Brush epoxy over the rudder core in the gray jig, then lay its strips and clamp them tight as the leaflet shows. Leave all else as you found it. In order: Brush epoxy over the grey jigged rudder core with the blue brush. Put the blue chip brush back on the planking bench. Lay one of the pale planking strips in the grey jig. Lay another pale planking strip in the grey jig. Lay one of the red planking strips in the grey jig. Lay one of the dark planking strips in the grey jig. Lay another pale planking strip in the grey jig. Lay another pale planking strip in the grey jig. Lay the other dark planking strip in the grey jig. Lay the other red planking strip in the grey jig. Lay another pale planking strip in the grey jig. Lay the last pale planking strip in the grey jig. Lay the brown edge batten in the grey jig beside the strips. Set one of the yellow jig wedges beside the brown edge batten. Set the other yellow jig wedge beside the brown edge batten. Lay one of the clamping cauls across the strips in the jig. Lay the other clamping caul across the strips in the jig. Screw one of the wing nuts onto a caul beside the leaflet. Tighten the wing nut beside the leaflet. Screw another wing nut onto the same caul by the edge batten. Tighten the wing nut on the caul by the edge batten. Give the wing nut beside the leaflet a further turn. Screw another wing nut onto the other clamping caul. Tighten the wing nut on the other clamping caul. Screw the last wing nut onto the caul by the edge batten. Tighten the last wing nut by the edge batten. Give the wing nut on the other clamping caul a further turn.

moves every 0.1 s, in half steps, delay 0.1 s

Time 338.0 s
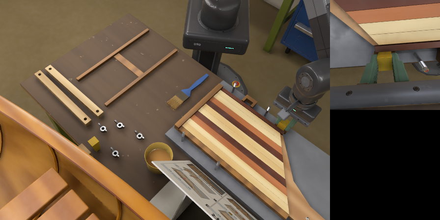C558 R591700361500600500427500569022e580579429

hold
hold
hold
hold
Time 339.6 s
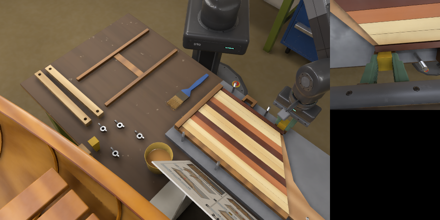C558 R591700361500600500427500569022e580579429

hold
hold
hold
hold
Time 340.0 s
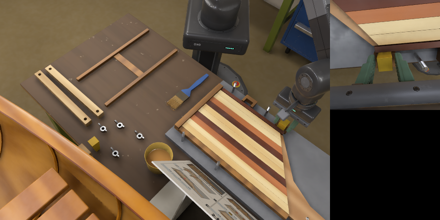C558 R591701361500600500428500569033e580579429

R499494502
R499476502
R494458502
R475458499
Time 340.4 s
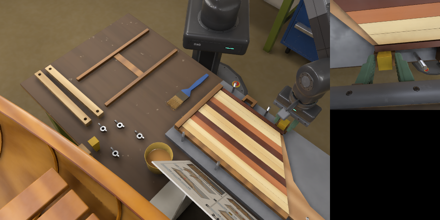C558 R591698361500600500428500569033e579577431

R451466495500500500505
R424472494
R407474493
R398482491500500500497
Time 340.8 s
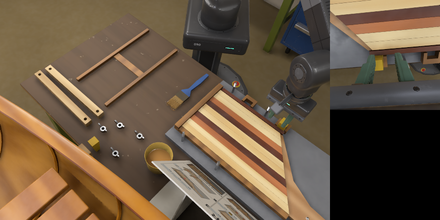C558 R579690360500600500428500569038e571574433

R395490490
R393496490
R396498492
R396500492500502500500
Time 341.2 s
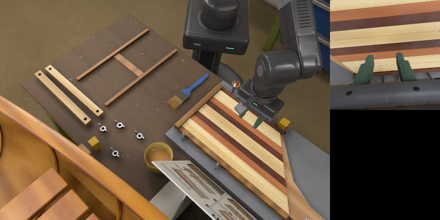C558 R556689357500600500428500569036e561574431

R395500490
R395500490
R396498492
R396498492
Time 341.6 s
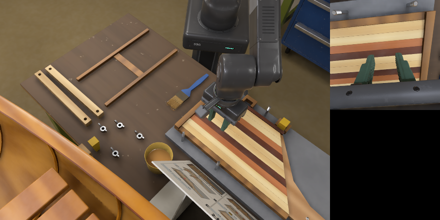C558 R533689355501600500428500570036e550576427

R395498490
R397500489499502502500
R397500489
R398500491
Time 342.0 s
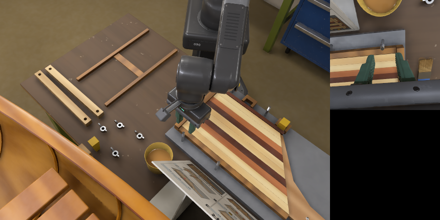C558 R510689352500600500429500570036e540580423

R396498492500502500500
R396498492
R397498489
R397500489
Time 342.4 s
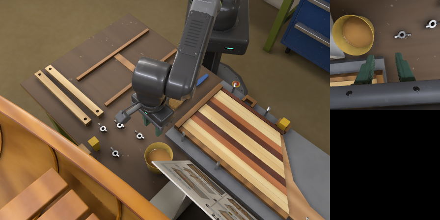C558 R487689350501600500429500571036e528587419

R398502491
R398508491
R402514490
R410522492
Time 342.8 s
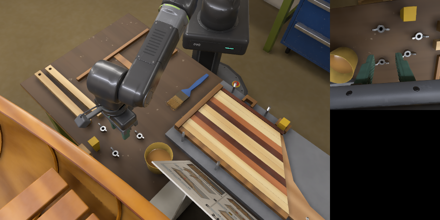C558 R464690347501600500429500571036e515597414

R426526494
R447524496
R468518497
R487508499
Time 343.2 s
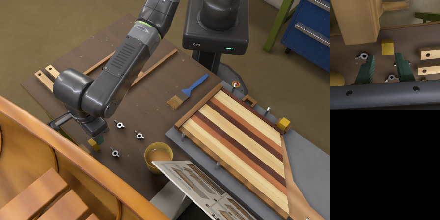C558 R449696346501600500429500571036e507607411

hold
R502496501
hold
R502498501500502500500
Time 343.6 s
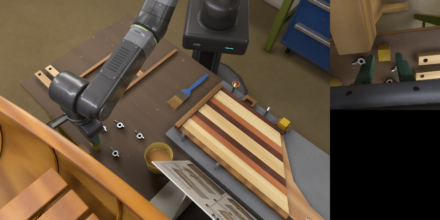C558 R448696346500600500429500571036e507607411

R502498501
hold
hold
hold
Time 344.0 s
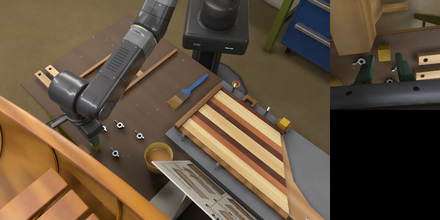C558 R448696346500600500430500572036e507607411

hold
hold
hold
hold
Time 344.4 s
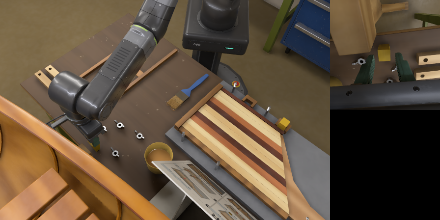C558 R448697346500600500430500571036e507607411

hold
hold
hold
hold
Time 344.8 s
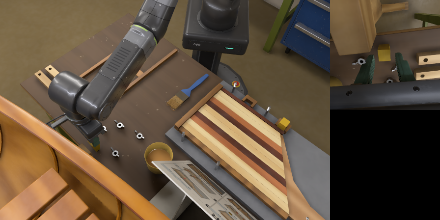C558 R448696346500600500430500571036e507607411

hold
hold
hold
hold
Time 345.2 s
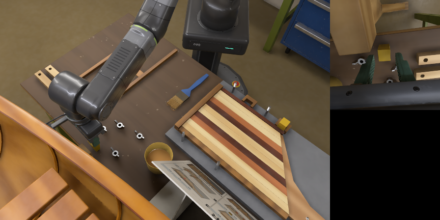C558 R448696346500600500430500571036e507607411

hold
hold
hold
hold
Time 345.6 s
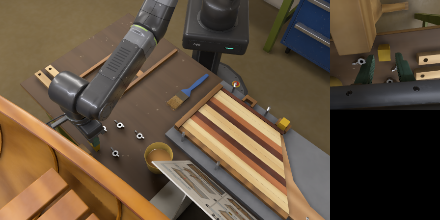C558 R448696346500600500430500571036e507607411

hold
hold
hold
hold
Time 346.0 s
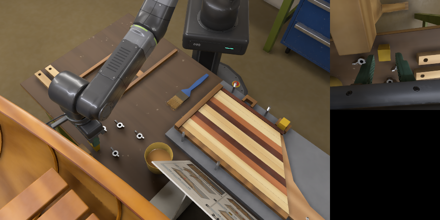C558 R448696346500600500430500571036e507607411

hold
hold
hold
hold
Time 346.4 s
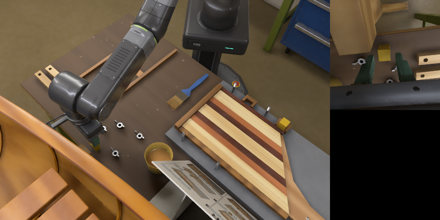C558 R448697346500600500430500571036e507607411

hold
hold
hold
hold
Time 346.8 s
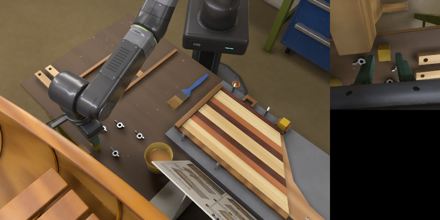C558 R448696346500600500430500571036e507607411

R502506501
R504516501500502500500
R504522501
R502522501
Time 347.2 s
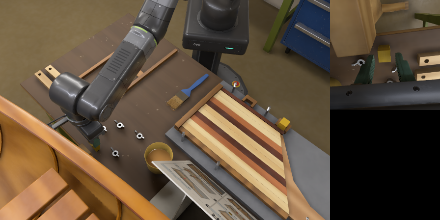C558 R449699346500600500431500572036e507608410

R503522503
R503522503
R502516501
R501508502
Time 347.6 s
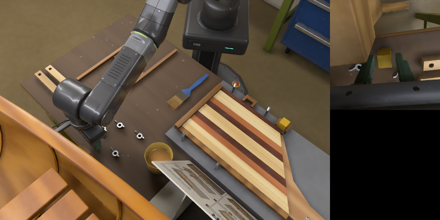C558 R449704346500600500431500572036e506610409

hold
R502498501
R502498501501500502464
hold
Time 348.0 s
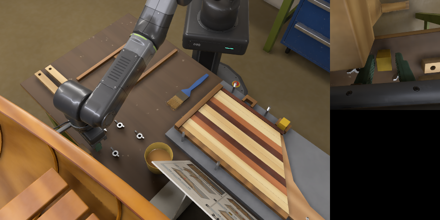C558 R449705346500600500431500572036e506610409

hold
hold
hold
hold
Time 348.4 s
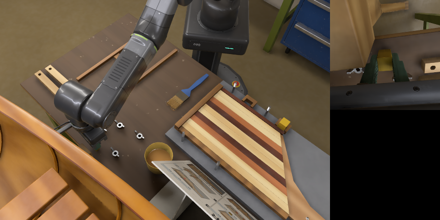C558 R449705346500600500431500572023e506610409

hold
hold
hold
R502496501
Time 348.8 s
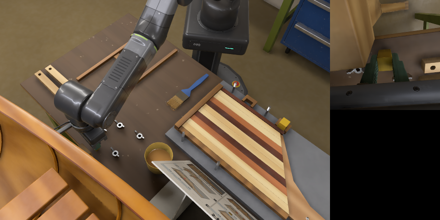C558 R449705346500600500431500572022e506610409

R506496500
hold
hold
hold
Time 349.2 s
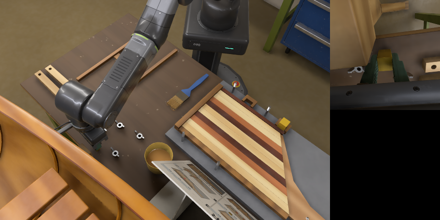C558 R449705346500600500431499572022e506610409

hold
hold
hold
hold
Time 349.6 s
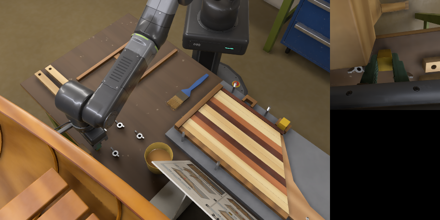C558 R449705346500600500431500572022e506610409

hold
hold
hold
hold
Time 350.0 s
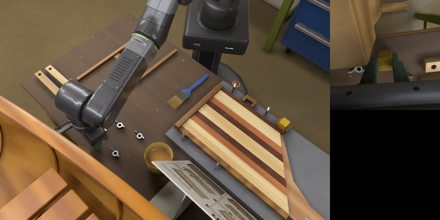C558 R449705346500600500431500572022e506610409

hold
hold
hold
hold
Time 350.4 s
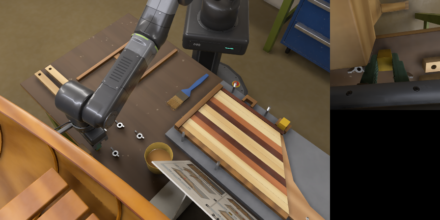C558 R449705346500600500431500572022e506610409

hold
hold
R525482509
R550466517
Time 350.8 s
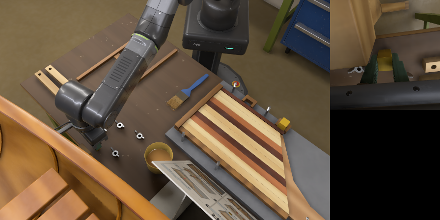C558 R449705346500600501431500572022e508608410

R573448523
R585444528
R594448532
R601460534499498498500
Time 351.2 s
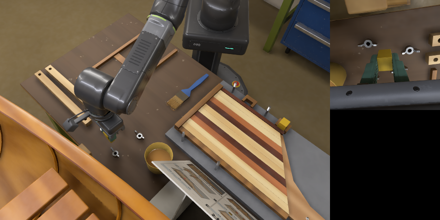C558 R466694351499600500431499572022e519592417

R603472534
R605482535
R607492534502498499500
R607498534
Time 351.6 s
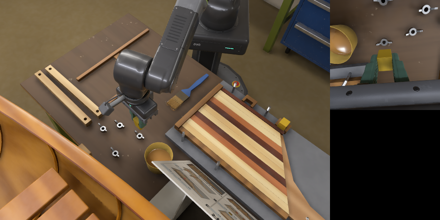C558 R488689358500600500430500571022e532580426

R607498534
R608498536500498500500
R606498537
R605498535
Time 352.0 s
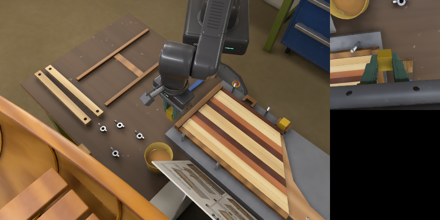C558 R512689366499600500429499570022e544573433

R605498535499498498500
R605498535
R605498535
R608500536
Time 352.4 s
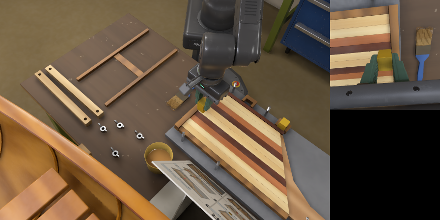C558 R535689373499600500428500570022e554568441

R607502534499498498500
R603504535
R594512532
R582518527
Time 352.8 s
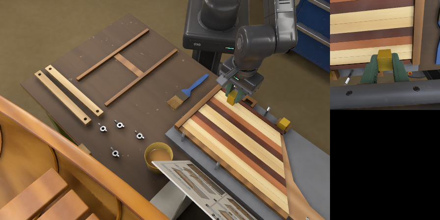C558 R558690380500600500428500569022e563566446

R557520519
R535516513
R514508506
R503502503500498500500
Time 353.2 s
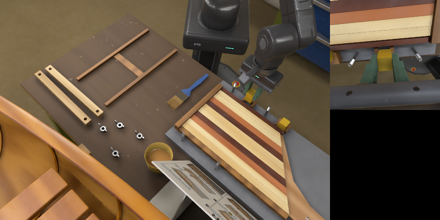C558 R569694384500600500428500569022e567567446

hold
hold
hold
hold
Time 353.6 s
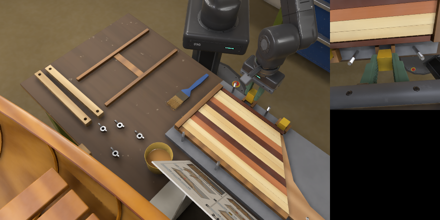C558 R569694384500600500427500568022e567567446

R498498501
R496500501
hold
hold
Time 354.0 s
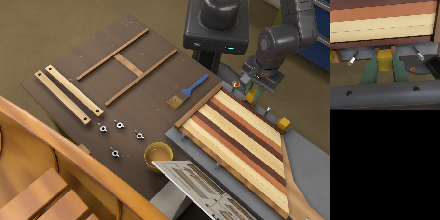C558 R569694384500600500427500568022e567567446

hold
hold
hold
R500498500
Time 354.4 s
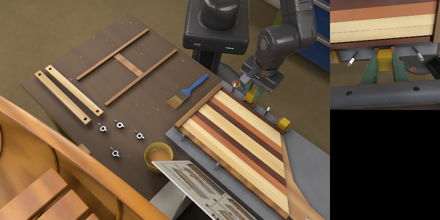C558 R569694384500600500427500568022e567567446

hold
hold
hold
hold
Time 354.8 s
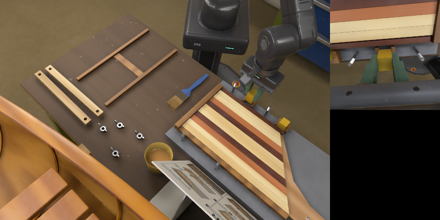C558 R569694384500600500427500568022e567567446

hold
hold
hold
hold
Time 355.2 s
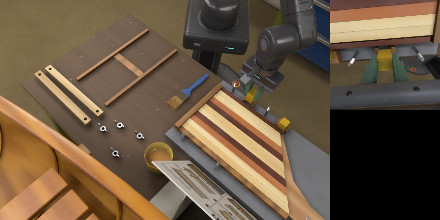C558 R569694384500600500427500568022e567567446

hold
hold
hold
hold
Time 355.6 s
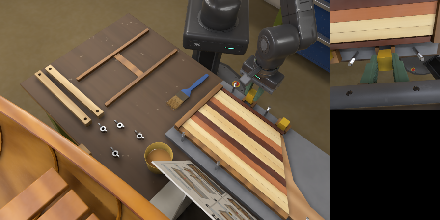C558 R569694384500600500427500568022e567567446

hold
hold
hold
hold
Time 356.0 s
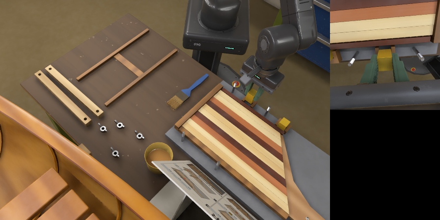C558 R569694384500600500427500568022e567567446

hold
hold
hold
hold
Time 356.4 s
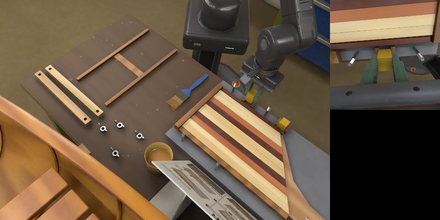C558 R569694384500600500427500568022e567567446

hold
hold
hold
hold
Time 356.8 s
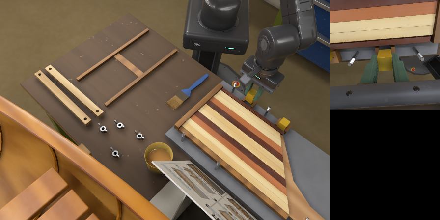C558 R569694384500600500427500568022e567567446

hold
hold
hold
hold
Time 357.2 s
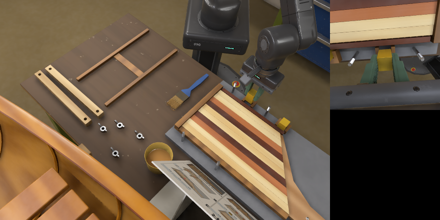C558 R569694384500600500427500568022e567567446

R499504502
R499508502
R498510501
R498510501500502500500
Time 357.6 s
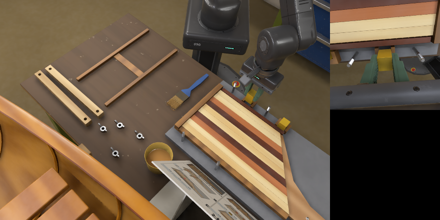C558 R569696384500600500427500568022e568567444

R498512501
R498514501
R498514501
R498514501
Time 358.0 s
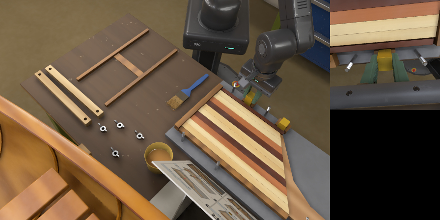C558 R568699383500600500428500569022e568569442

R500514500
R500512500
R499508502
hold
